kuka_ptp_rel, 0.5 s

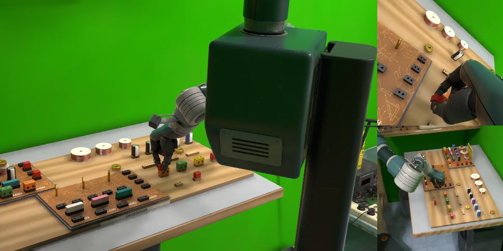R joints -18 79 -20 134 16 -71 95, 358 -324 67, 0 0 -100, 85 -53 0, 0, tips 15 37 124, 16 58 125, 6 44 69, -10 40 61, -21 39 55. Torso joints 785. Base. Camera -150 931 705, 31 -88 -36, -94 -35 4

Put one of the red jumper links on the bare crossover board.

PTP_REL {A1 16.86, A2 -15.16, A3 -5.90, A4 -9.50, A5 0.67, A6 -6.33, A7 -13.94}
SET_middle({middle_x 0.1, middle_y 0.2, middle_z -4.3})
SET_ring({ring_x 0.1, ring_y -0.2, ring_z -2.5})
SET_little({little_x -0.7, little_y 0.1, little_z -2.2})
